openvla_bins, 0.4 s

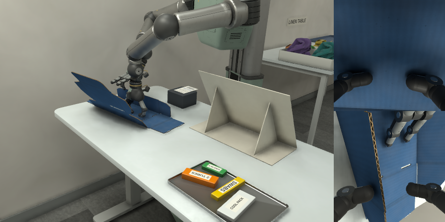R -212 -103 1638, -41 91 -8, -55 -31 -78, 38, tips 0 -28 128, 23 101 131, 0 28 131, -23 100 131. L -153 20 1526, -2 92 38, 73 28 -62, 39, tips 0 29 129, 23 -102 130, 0 -28 130, -23 -101 130. Base. Camera 1361, 2 -92 -38

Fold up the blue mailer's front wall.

113 137 114 128 128 128 73 128 126 129 128 128 128 128 128 128 128 128 128 128 128 128 128 128 128 91 128 128 128 128 128 128 128 128 128 128 128 128 128 128 128
